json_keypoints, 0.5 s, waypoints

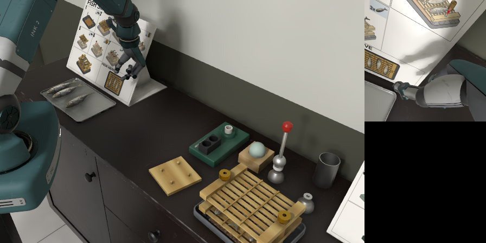R 310 476 967, -53 -15 -83, 77 31 -55, 0, tips 63 38 116, 20 46 119, 5 40 64. Base. Camera 343 -625 1597, 12 79 -60, 99 -15 1
{"arm": {"points": [374.2, 494.2, 1067.0, 302.5, 472.6, 972.7, 318.0, 478.8, 961.6], "thumb": [63.5, 38.2, 115.7], "index": [20.5, 45.5, 119.4], "middle": [5.1, 40.2, 64.0]}, "base": [0.0, 0.0, 0.000]}

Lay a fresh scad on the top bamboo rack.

{"arm": {"points": [197.2, 611.6, 1014.5, 130.3, 567.7, 924.5, 143.6, 576.4, 912.5], "thumb": [63.4, 38.3, 115.7], "index": [20.4, 45.3, 119.3], "middle": [5.1, 40.2, 63.9]}, "base": [-0.1, 0.0, 0.000]}
